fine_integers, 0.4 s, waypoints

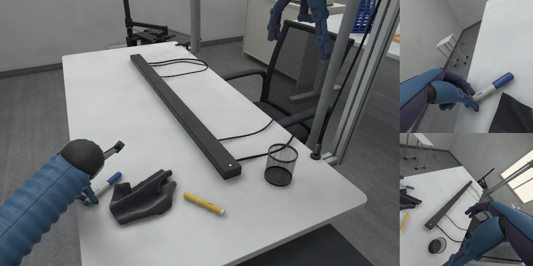R 744 -224 424, 0 0 -100, 100 0 0, 116, tips 15 -27 139, 24 111 142, 6 111 142, -8 31 71. L 933 228 16, 9 -15 -98, -80 -60 2, 17, tips 15 -25 144, 24 -57 142, 6 -57 142, -8 -32 70. Camera 339 182 589, 74 -36 -57, -44 -90 0
74361,-22443,42375,-22206,-22204,27,11620,1501,-2716,13866,2399,11062,14228,606,11095,14215,-850,3125,7085,93313,22791,1598,27205,-13496,2198,1736,1462,-2488,14432,2400,-5728,14249,638,-5719,14184,-844,-3152,7046

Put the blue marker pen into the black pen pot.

74373,-22440,42374,-22211,-22207,20,11620,1502,-2701,13872,2405,11069,14224,607,11094,14215,-847,3126,7075,93249,22770,1317,27180,-13469,2163,39,1558,-3849,14429,2263,-5039,13982,639,-5374,13995,-844,-3152,6646
